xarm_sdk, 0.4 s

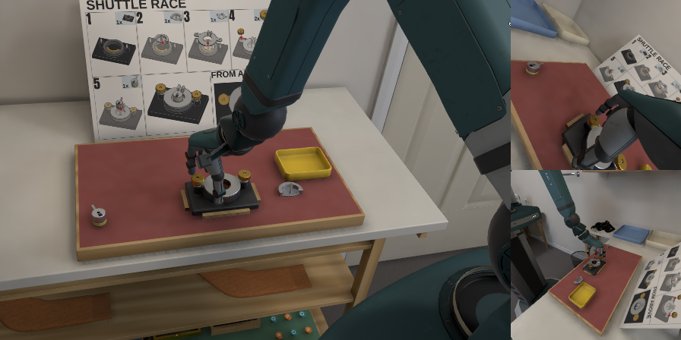R 590 39 79, 0 1 -100, 100 3 0, 55, tips 15 -1 125, 15 94 126, 7 43 74. Base. Camera -46 398 689, 63 -47 -62, -53 -84 9
arm.set_servo_cartesian([589.6, 38.8, 79.2, 179.9, -0.4, 91.9])
arm.set_gripper_position(488)
arm.move_thumb(15.2, -1.3, 124.6)
arm.move_index(15.5, 94.1, 125.9)
arm.move_middle(6.6, 43.4, 73.9)
base.move(0.0, 0.0, 0.0)

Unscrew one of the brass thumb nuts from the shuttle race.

arm.set_servo_cartesian([600.5, 38.3, 77.7, 179.6, -4.5, 86.1])
arm.set_gripper_position(289)
arm.move_thumb(15.3, 19.4, 123.5)
arm.move_index(15.5, 73.8, 124.8)
arm.move_middle(6.6, 43.4, 71.9)
base.move(0.1, 0.0, 0.0)
